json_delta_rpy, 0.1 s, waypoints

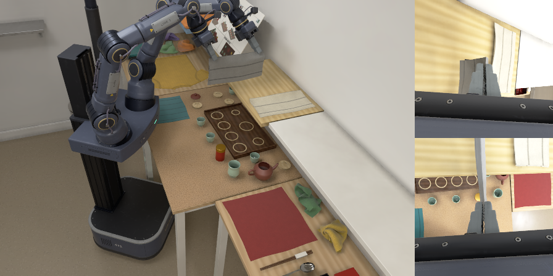R 472 40 1358, 44 13 -89, 58 -80 17, 2. L 634 164 1356, 65 -13 -75, 50 -68 54, 2. Base. Camera 763 -1171 1993, -18 73 -65, 96 27 3

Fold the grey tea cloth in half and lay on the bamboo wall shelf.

{"right": {"position": {"x": 1.4, "y": -0.8, "z": -0.6}, "rotation": {"roll": 0.4, "pitch": 0.3, "yaw": 0.0}, "grip": 0.00}, "left": {"position": {"x": 1.6, "y": -0.8, "z": -0.8}, "grip": 0.00}, "base": {"forward": 54.8, "left": -5.7, "turn_left": 0.0}}
